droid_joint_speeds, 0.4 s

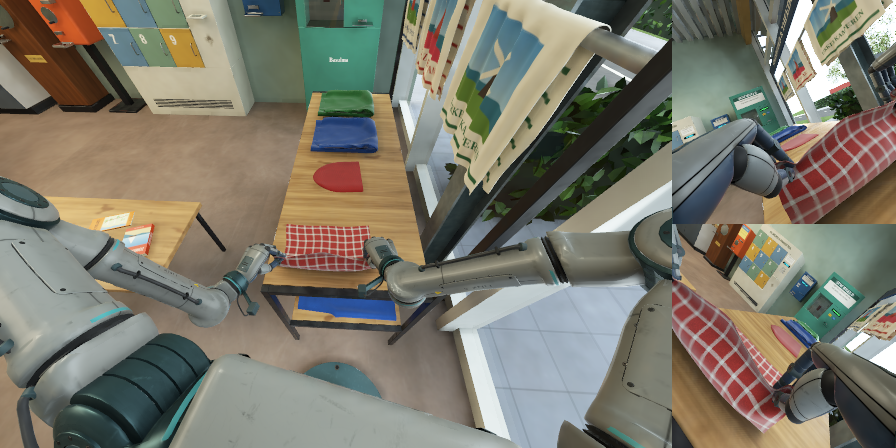R joints 115 26 39 129 -5 59 -75, 465 6 888, 26 13 -96, 85 44 28, 0, tips 17 43 122, 22 54 121, 3 47 123, -12 47 120, -28 50 106. L joints 140 58 -28 136 -88 81 -34, 402 260 887, 57 -33 -75, -80 -2 -60, 0, tips 15 -44 122, 21 -53 121, 2 -49 124, -12 -48 120, -28 -52 107. Torso joints 834. Camera 122 18 1482, 59 15 -79, 25 -97 0

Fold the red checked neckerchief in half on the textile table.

[0.22, -0.40, 0.03, -0.56, 1.48, -0.71, -0.39, 1.00, 0.000, 0.000, 0.000, 0.000, 0.000, 0.000, 0.000, 0.000, 0.000, 0.000, 0.000, 0.000, 0.000, 0.000, 0.000, 0.14, -0.65, 0.24, -0.05, 1.00, -0.75, 0.78, 1.00, 0.000, 0.000, 0.000, 0.000, 0.000, 0.000, 0.000, 0.000, 0.000, 0.000, 0.000, 0.000, 0.000, 0.003, -0.001, 0.000]
